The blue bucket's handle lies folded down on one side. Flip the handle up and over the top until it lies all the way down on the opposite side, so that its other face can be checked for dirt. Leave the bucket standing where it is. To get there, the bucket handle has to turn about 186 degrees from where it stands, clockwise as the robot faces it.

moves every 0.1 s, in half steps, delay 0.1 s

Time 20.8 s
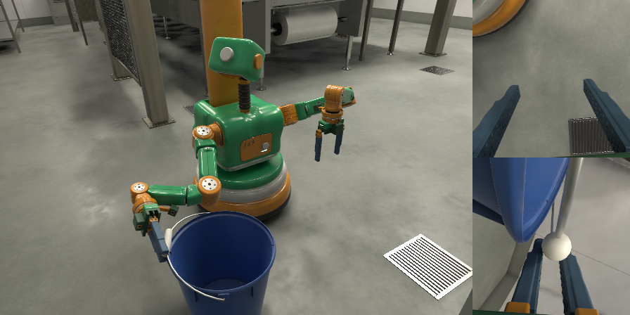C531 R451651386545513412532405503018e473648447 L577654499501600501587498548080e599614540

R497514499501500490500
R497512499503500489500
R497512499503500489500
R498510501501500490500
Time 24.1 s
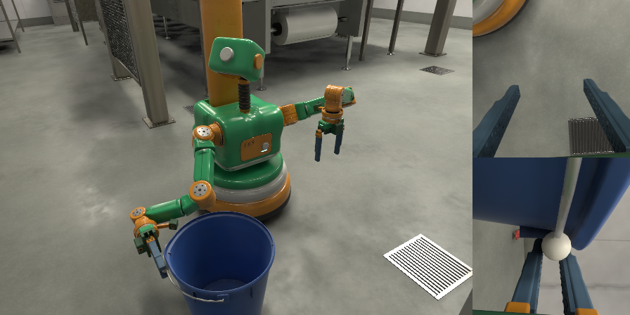C531 R448664385547498412495400500018e468653449 L577654499501600501587498548080e599614540

hold
hold
hold
R497500502
R490500504
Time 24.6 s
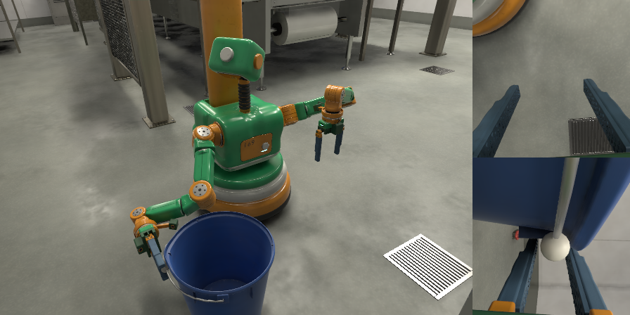C531 R449664385547498412495400500034e468653449 L577654499501600501587498548080e599614540

R480500505500500500506
R470500509
R464502513500500500518
R457502518
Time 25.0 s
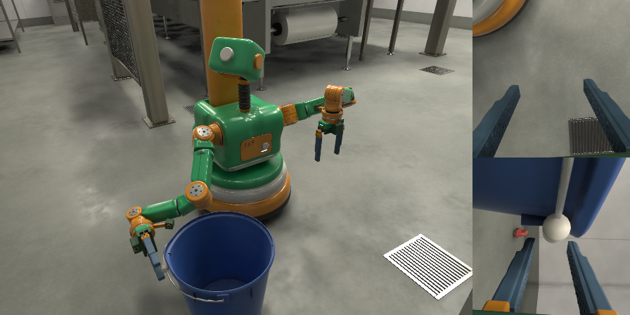C531 R444664386547498412495400500040e464653449 L577654499501600501587498548080e599614540

R452502521500500500514
R451502519
R458502517500502500510
R470500512
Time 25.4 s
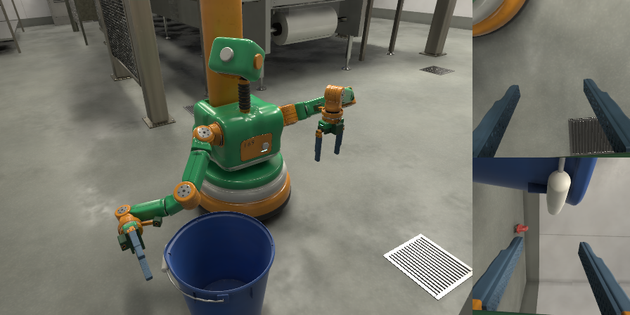C531 R434665390548498412495400500069e454655451 L577654499501600501587498548080e599614540

R481498507
R492498503500500500500
hold
R500500500
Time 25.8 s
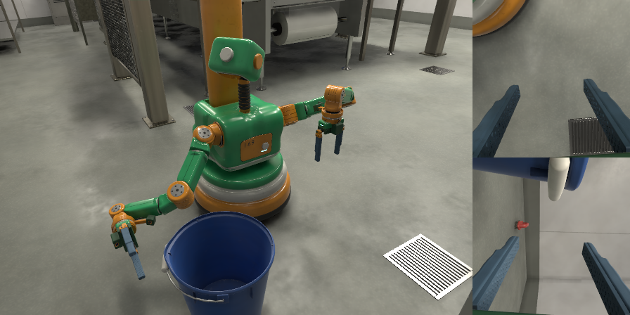C531 R430665392547498412495400500079e450655453 L577654499501600501587498548080e599614540

hold
hold
hold
hold
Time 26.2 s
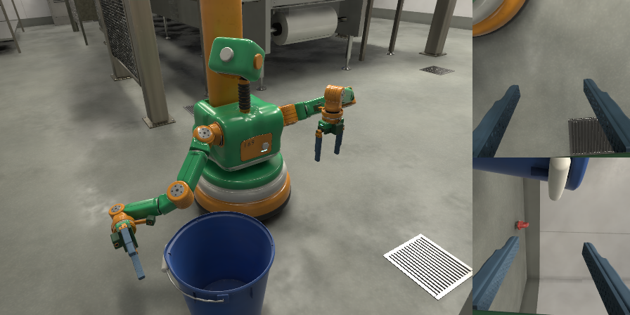C531 R430665392547498412495400500079e450655453 L577654499501600501587498548080e599614540

hold
hold
hold
hold
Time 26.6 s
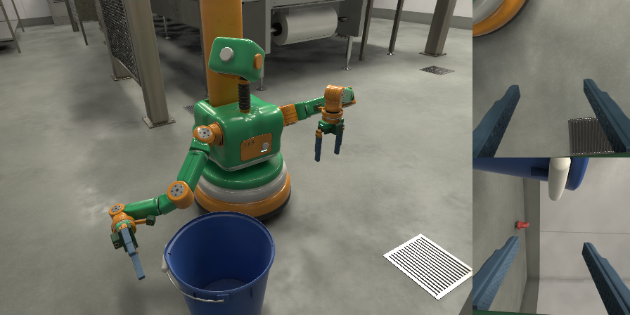C531 R430665392547498412495400500079e450655453 L577654499501600501587498548080e599614540

done
